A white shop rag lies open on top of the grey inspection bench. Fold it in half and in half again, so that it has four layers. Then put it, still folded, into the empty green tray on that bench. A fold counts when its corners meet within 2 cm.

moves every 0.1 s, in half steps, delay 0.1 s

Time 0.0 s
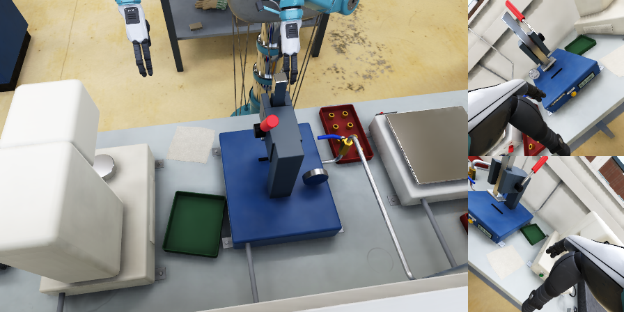C560 R434649419500600500511500401096t515488623i521606624m504606625e410548488 L533671428500600500489500599096t515512623i521394624m504394625e585655490

hold
Le516494480
L500500500e539484451
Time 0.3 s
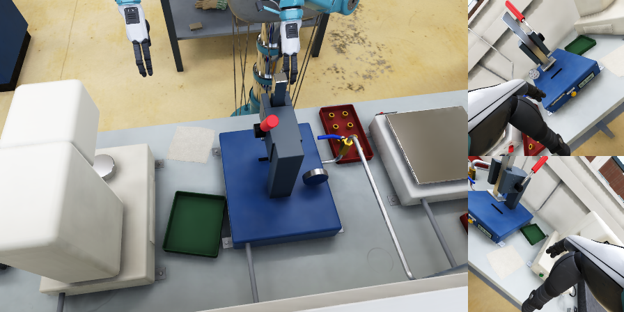C560 R434649419500600500511500401096t515488623i521606624m504606625e410548488 L533671428500600500489500599096t515512623i521394624m504394625e585655490

Le551472430
Le550464426
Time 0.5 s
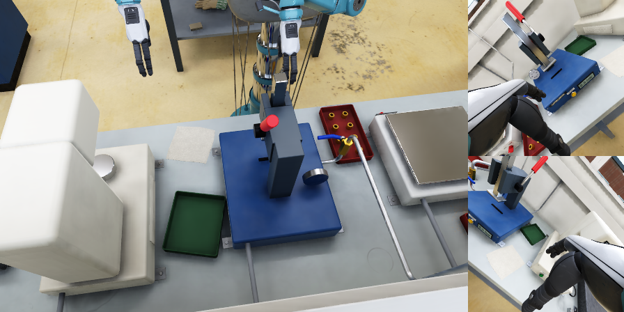C560 R434649419500600500511500401096t515488623i521606624m504606625e410548488 L533671428500600500489500599096t515512623i521394624m504394625e589654485

L500500500e546456427
Le540450428
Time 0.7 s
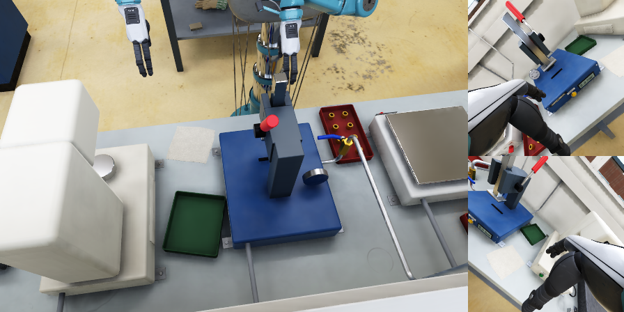C560 R434649419500600500511500401096t515488623i521606624m504606625e410548488 L533671428500600500489501599096t515512623i521394624m504394625e594650477

Le535444430
Le529440433
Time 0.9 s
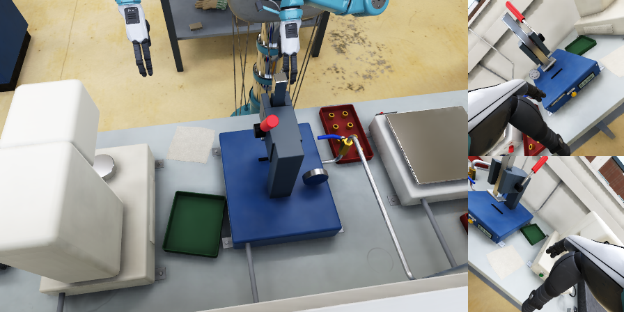C560 R434649419500600500511500401096t515488623i521606624m504606625e410548488 L533671428500600499489501599096t515512623i521394624m504394625e599645470

Le524434436
Le516430440
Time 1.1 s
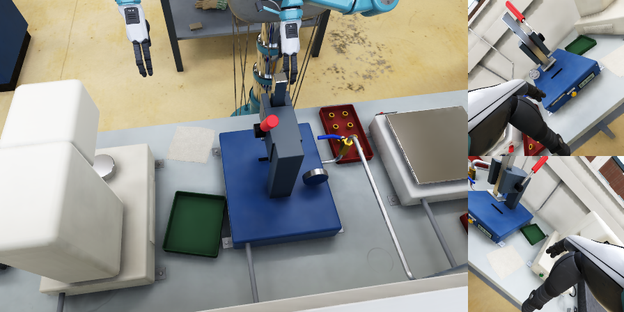C560 R434649419500600500511500401096t515488623i521606624m504606625e410549488 L533671428500600499489501599096t515512623i521394624m504394625e602639463

Le511426443
Le503420446
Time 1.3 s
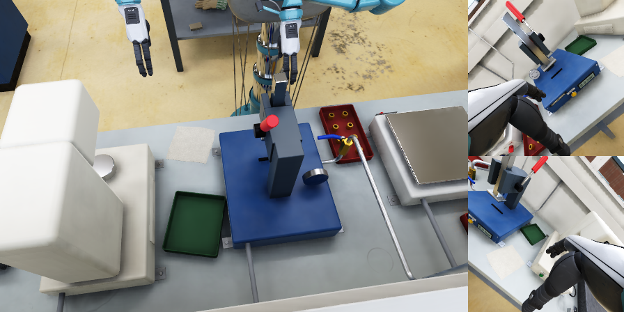C560 R434649419500600500511500401096t515488623i521606624m504606625e410548488 L533671428500600499489501599096t515512623i521394624m504394625e603631456

Le498416451
Le491412455
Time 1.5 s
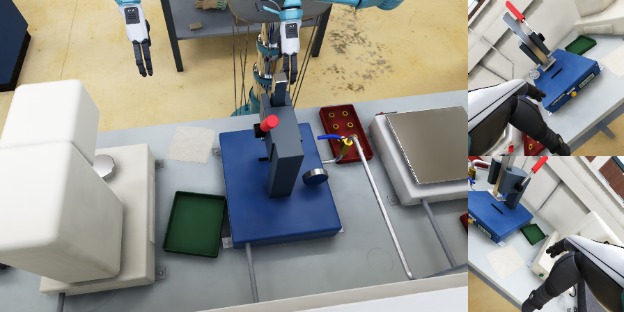C560 R434649419500600500511500401096t515488623i521606624m504606625e410548488 L533671428500600499489501599096t515512623i521394624m504394625e604623451

Le484410460
Le477408466
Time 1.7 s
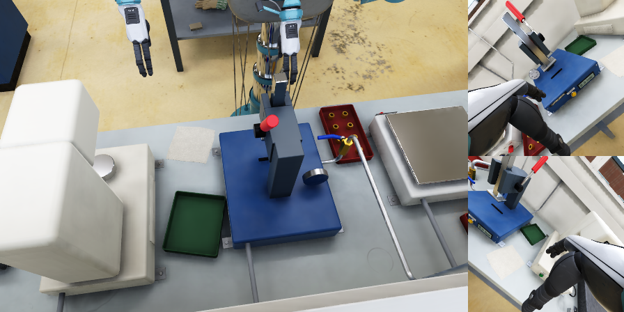C560 R434649419500600500511500401096t515488623i521606624m504606625e410548488 L533671428500600499489501599096t515512623i521394624m504394625e603614446

Le470410473
Re495508507 Le479438486
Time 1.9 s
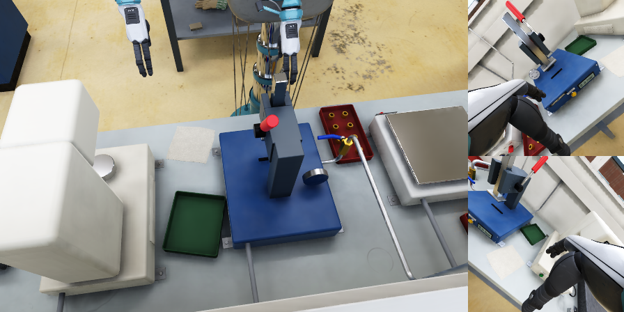C560 R434649419500600500511500401096t515488623i521606624m504606625e410548488 L533671428500600499489501599096t515512623i521394624m504394625e601605442

Re489516515
Re485522517
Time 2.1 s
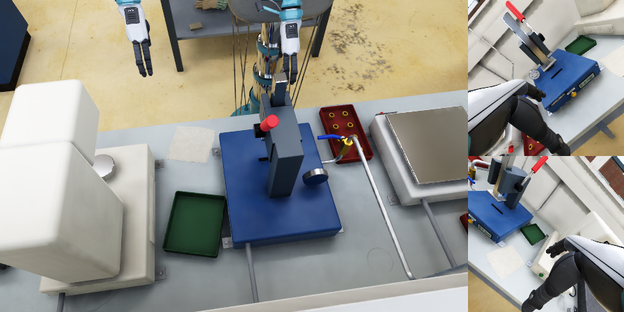C560 R434649419500600500511500401096t515488623i521606624m504606625e410549489 L533671428500600500489500599096t515512623i521394624m504394625e598597440

Re484524520
Re484528522
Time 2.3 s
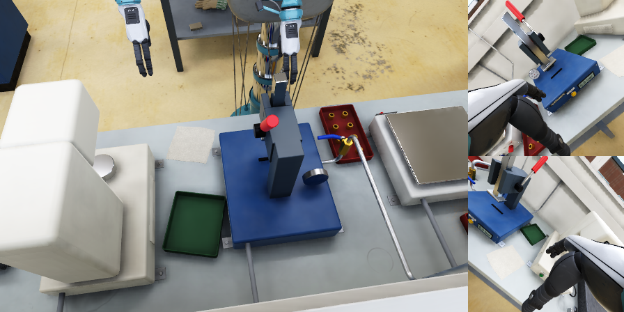C560 R434649419500600500511500401096t515488623i521606624m504606625e408551490 L533671428500600500489500599096t515512623i521394624m504394625e598597440

Re484530522
Re484532522
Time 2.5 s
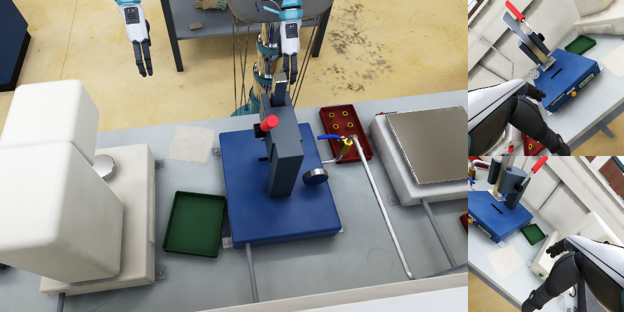C560 R434649419500600500511500401096t515488623i521606624m504606625e406554493 L533671428500600500489500599096t515512623i521394624m504394625e598597440

Re484532524
R502502498500498500500t500502501i500498501m500498500e486536519
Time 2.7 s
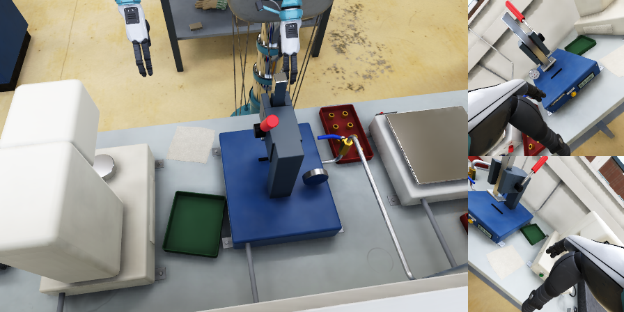C560 R434649419500600500511500401096t515488623i521606624m504606625e405557495 L533671428500600500489500599096t515512623i521394624m504394625e598597440

R507520486500486500500t500507501i500493501m500492500e487540497 L502498502
R515540472500472500500t500511501i500489501m500488500 L504492501
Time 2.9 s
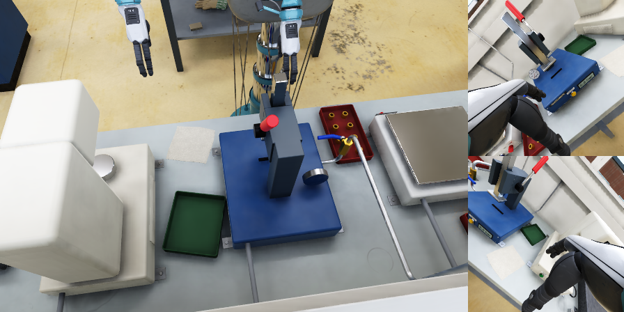C560 R434649419500600500513500401096t515489623i521604625m504605625e403561497 L533671428500600500489500599096t515512623i521394624m504394625e598597440

R519552465500464500500t500512500i500487500m500488500 L509488502
R521552463500462500500t500512500i500489500m500488500 L513482503
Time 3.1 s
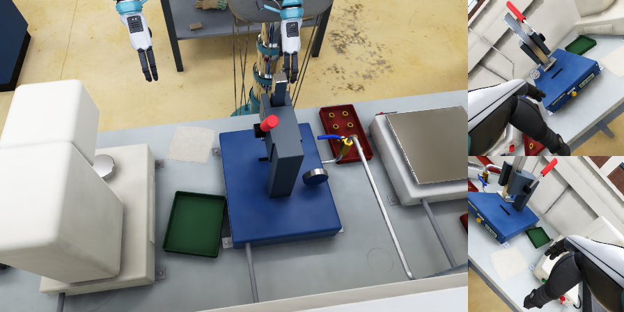C560 R436655415500600500524500403084t515497624i521596626m504597625e402566494 L534670428500600500489500599096t515512623i521394624m504394625e598596440

R521552463498462500500t500512500i500489500m500488500 L518476507
R521552463498462500500t500514500i500488500m500488500 L520472508
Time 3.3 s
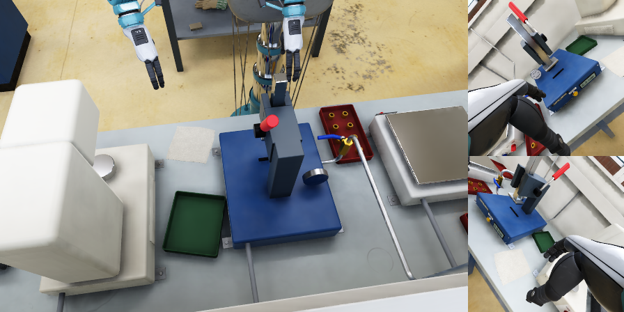C560 R438660412500600501537500407070t515504624i521589625m504590625e401573490 L535668429500600500489500599096t515512623i521394624m504394625e600595440

R519552465498460502500t500513500i500489500m500488500 L524470509
R519552465500460502500t500503500i500499500m500499500 L524468509
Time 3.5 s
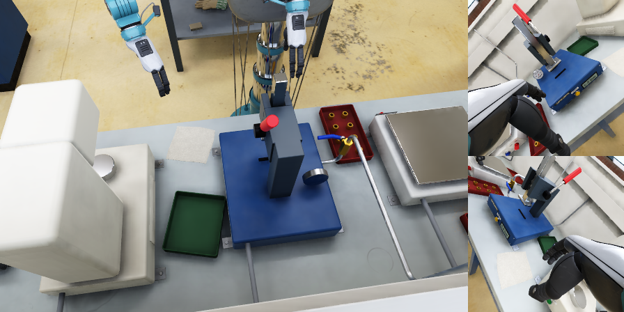C560 R440666408500600500549500413054t515512624i521581626m504582625e401584488 L538665430500600500489500599096t515512623i521394624m504394625e602594440

R521552463500460500500t501510499i500494499m500496499 L527466511e527472501
R523552463498462500500t500501500i500496500m500496500 L529464510e529470502
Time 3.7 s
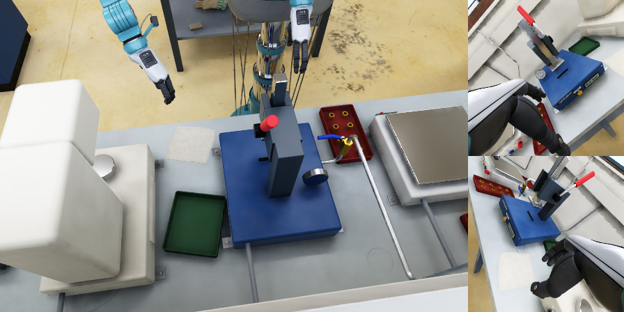C560 R442671404500600501561500421049t515516624i521579626m504580625e402597486 L540661431500600500489500599096t515512623i521394624m504394625e605592440

R523552465498462500500t500503500m500495500 L527464511e527470503
R521554465498462502500t500505500i500496500m500498500 L526464509
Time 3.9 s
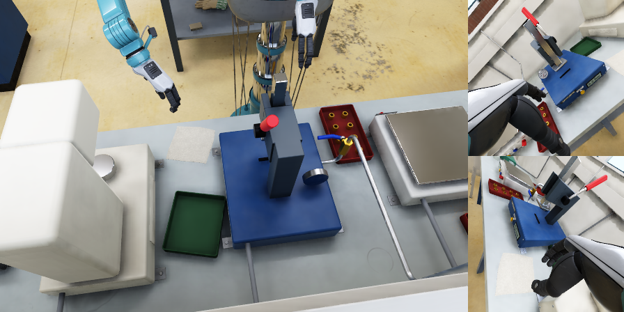C560 R445676400501600500572500430041t516519624i521575625m504576625e406608482 L543658432500600500489500599096t515512623i521394624m504394625e608588440

R521554463498460502500t501515497i500490498m500496499 L524468509
R521552463498460502500t500499500i500501500m500499500 L522470508
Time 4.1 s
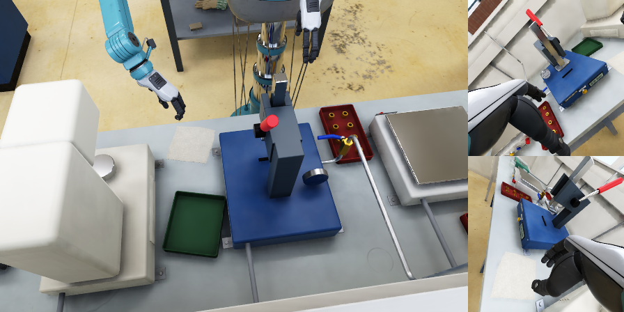C560 R447682396500600500581500441037t516522624i521573625m504575625e411616477 L546654433500600500489500599096t515512623i521394624m504394625e611586441

R521552465500462500500 L520474508
R521552465500462500500 L516478507
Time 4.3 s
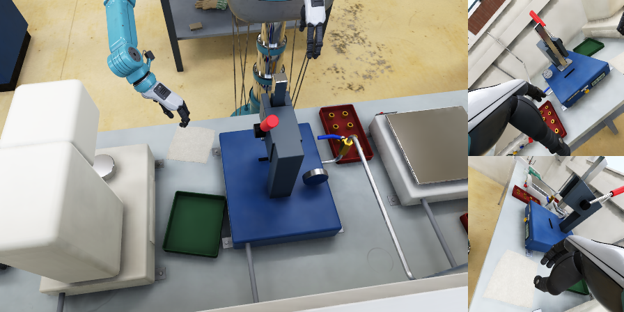C560 R449688393500600500589500454032t516525623i521571625m504573625e417622471 L548651434500600500489500599096t515512623i521394624m504394625e613584441

R521552463498462502500i500502500 L513484503
R519552465498464502500 L509490502
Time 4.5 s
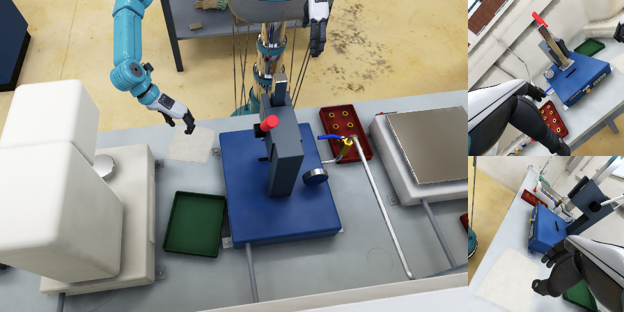C560 R452693389501600500594499466039t515520624i521574625m504574625e425626464 L550649435500600500489500599096t515512623i521394624m504394625e615582442

R514534477500476502500
R506512491500490502500
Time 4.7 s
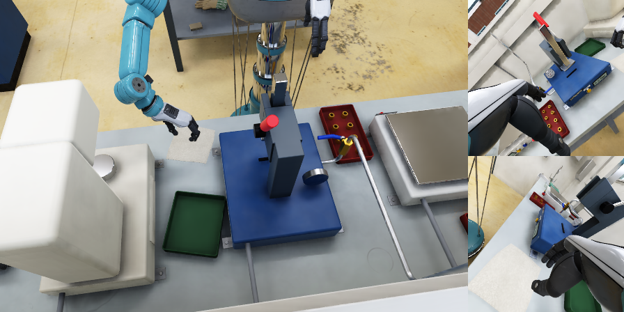C560 R454698386501600500598499478040t515519624i521574625m504574625e434627455 L551648435500600500489500599096t515512623i521394624m504394625e616581442

hold
R496500503
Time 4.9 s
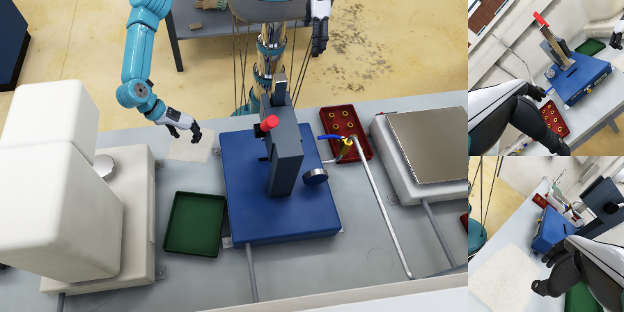C560 R454699385500600500598500481040t515519624i521575625m504574625e438626451 L551648435500600500489500599096t515512623i521394624m504394625e617581442

hold
hold
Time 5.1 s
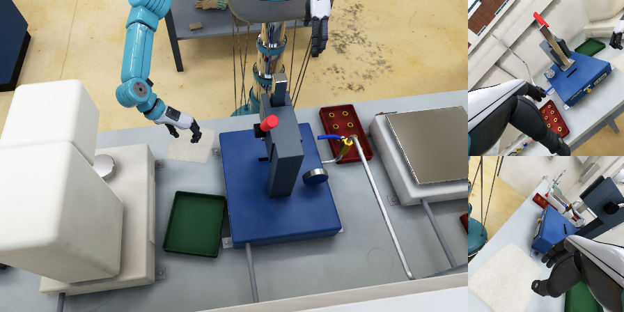C560 R454699385500600500598500480040t515519624i521575625m504574625e437626452 L551648435500600500489500599096t515512623i521394624m504394625e617581442

hold
R498500500 L498502500e502512500
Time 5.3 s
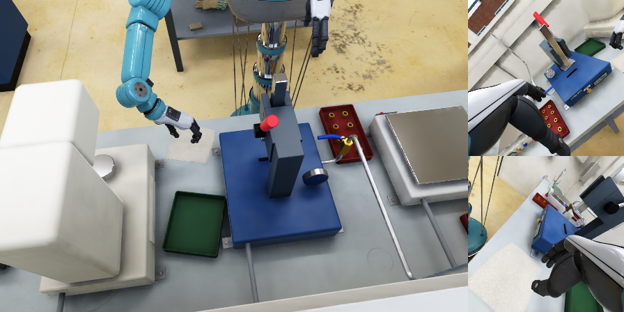C560 R454699385500600500598500480040t515519624i521575625m504574625e437627452 L551648435500600500489500599096t515512623i521394624m504394625e617581442

L498508500e508530500
Re491510504 L500514500e508540500
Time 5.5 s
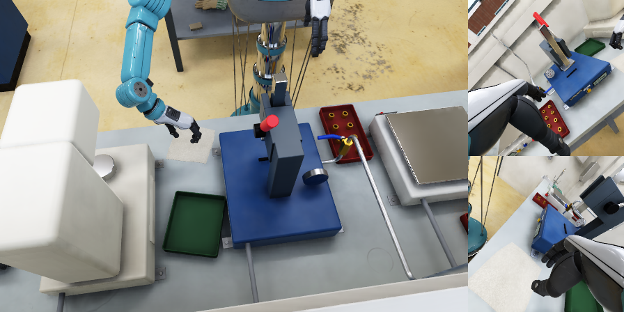C560 R454699385500600500598500480040t515519624i521575625m504574625e437627452 L550648435500600500489500599096t515512623i521394624m504394625e617582442

Re485516507 L502518500e506544501
R500500500e482520510 L500522500e506548501
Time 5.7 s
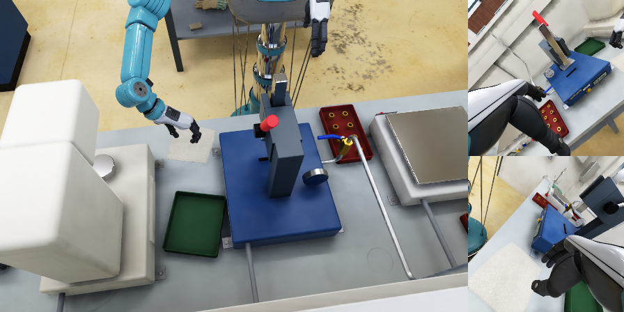C560 R454699385500600500598500480040t515519624i521575625m504574625e437627452 L551650435500600500489500599096t515512623i521394624m504394625e617586443

Re483518508 L500522500e506550501
Re481522508 L500528500e504556501
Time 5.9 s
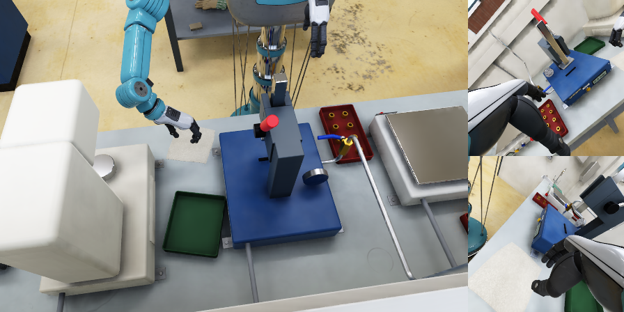C560 R454699385500600500598500480040t515519624i521575625m504574625e435629453 L551652435500600500489500599096t515512623i521394624m504394625e618591443

Re479524508 L500532500e504560501
R500498500e479526508 L500536500e502562500
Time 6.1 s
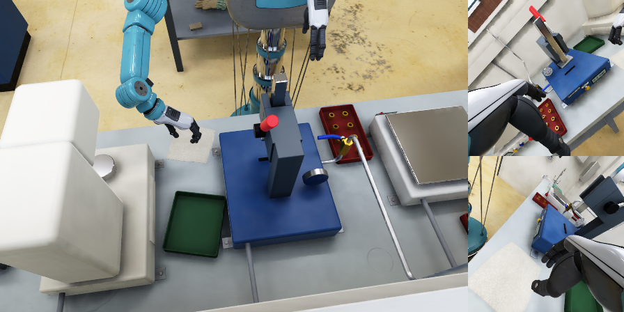C560 R454699385500600500598500480040t515519624i521575625m504574625e433632454 L551655435500600500489500599096t515512623i521394624m504394625e618597443

Re479528508 L500538500e502564500
Re479528506 L500540500e502566500
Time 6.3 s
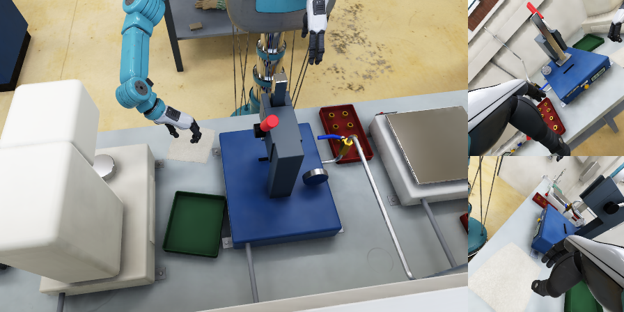C560 R454699385500600500598500480040t515519624i521575625m504574625e431634455 L551659435500600500489500599096t515512623i521394624m504394625e619603443

Re481530506 L500542500e502568500
Re480530504 L500544500e500570500
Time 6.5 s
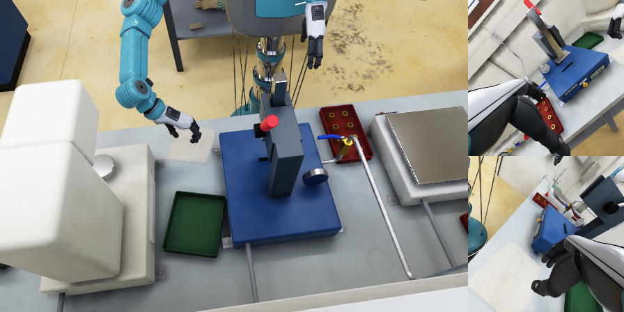C560 R454699385499600500598501480040t515519624i521575625m504574625e428637455 L551664435500600500489500599096t515512623i521394624m504394625e619610443

Re480530504 L500546500e500572500
Re482530502 L500546500e500572500
